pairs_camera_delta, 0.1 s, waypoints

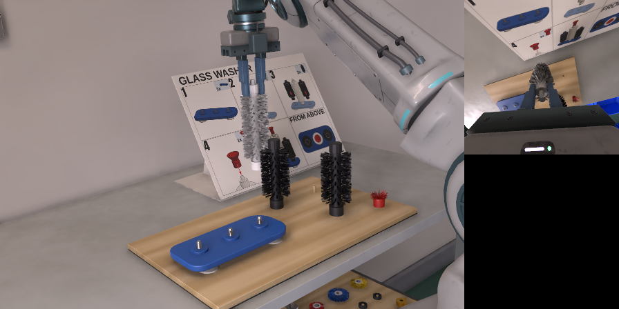R 43 -135 1078, 7 95 29, 91 -19 38, 23. Camera 434, -7 -95 -29

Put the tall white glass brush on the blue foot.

position x=-51 y=+6 z=-40 rotation rx=+0.0 ry=-0.1 rz=+0.1 grip=-23
